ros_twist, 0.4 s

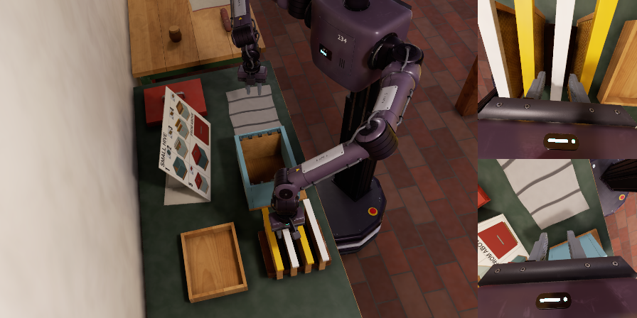R 280 -280 243, -1 0 -100, -67 74 0, 35. L 565 259 152, 0 1 -100, 90 -44 0, 42. Base. Camera 1013 791 1519, -30 -52 -80, -80 60 -9

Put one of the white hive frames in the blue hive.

right_twist: {linear: {x: 0.000, y: 0.000, z: 0.000}, angular: {x: 0.00, y: 0.00, z: 0.00}}
right_gripper: {position: 0.035}
left_twist: {linear: {x: 0.000, y: 0.000, z: -0.018}, angular: {x: 0.00, y: 0.00, z: 0.00}}
left_gripper: {position: 0.042}
cmd_vel: {linear: {x: 0.000, y: 0.000}, angular: {z: 0.000}}
